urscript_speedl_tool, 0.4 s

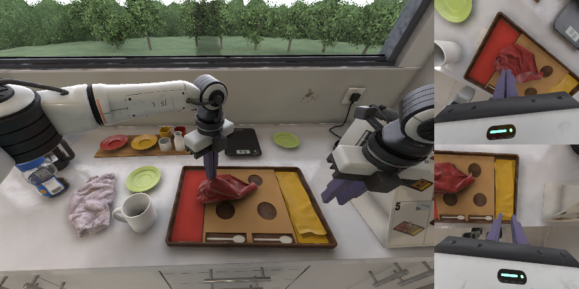R 285 362 241, 2 98 18, 99 0 -13, 25. L -18 399 351, -1 100 1, 74 0 68, 2. Base. Head -3 39. Camera 533, 0 63 78, 100 0 0

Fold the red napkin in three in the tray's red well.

speedl(in_tool([0.000, 0.000, 0.000, 0.00, 0.00, 0.00]), a=5) # right
rq_move(206) # right
speedl(in_tool([-0.079, -0.028, -0.005, 0.01, 0.00, -0.20]), a=5) # left
rq_move(254) # left
set_base([0.000, 0.000, 0.000])
set_head([0.00, 0.00])
